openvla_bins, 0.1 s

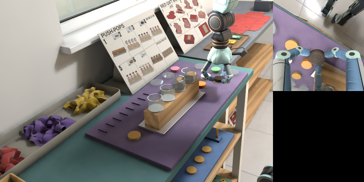R 336 -42 1215, 10 87 49, -58 45 -68, 39, tips 0 -32 135, 22 12 132, -23 12 132. Base. Camera 651, -10 -87 -48

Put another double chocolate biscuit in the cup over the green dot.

119 117 116 128 128 128 44 128 128 128 128 128 128 128 128 128 128 128 128
